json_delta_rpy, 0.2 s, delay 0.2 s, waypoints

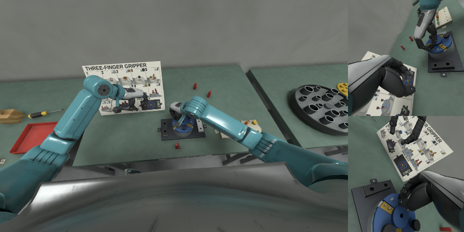R 427 -44 103, -1 0 -100, 87 49 -1, 15, tips 15 32 124, 24 62 125, 7 62 125. L 466 138 172, 0 0 -100, -64 76 0, 30, tips 15 -24 124, 24 -70 125, 6 -69 125. Base. Camera 96 -6 651, 53 -4 -85, -8 -100 0

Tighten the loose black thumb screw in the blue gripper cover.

{"right": {"position": {"x": 0.1, "y": 0.4, "z": -0.3}, "rotation": {"roll": 0.1, "pitch": -0.5, "yaw": -29.5}, "grip": 0.01, "thumb": {"thumb_x": 2.0, "thumb_y": 5.0, "thumb_z": -1.0}, "index": {"index_x": -1.0, "index_y": -2.0, "index_z": 0.0}, "middle": {"middle_x": 0.0, "middle_y": -1.0, "middle_z": 0.0}}, "left": {"position": {"x": 0.2, "y": 0.8, "z": 0.0}, "thumb": {"thumb_x": -0.1, "thumb_y": 0.2, "thumb_z": 0.1}, "index": {"index_x": -0.2, "index_y": 0.4, "index_z": 0.6}, "middle": {"middle_x": 0.0, "middle_y": -0.6, "middle_z": 0.4}}, "base": {"forward": 0.1, "left": 0.7, "turn_left": 0.0}}
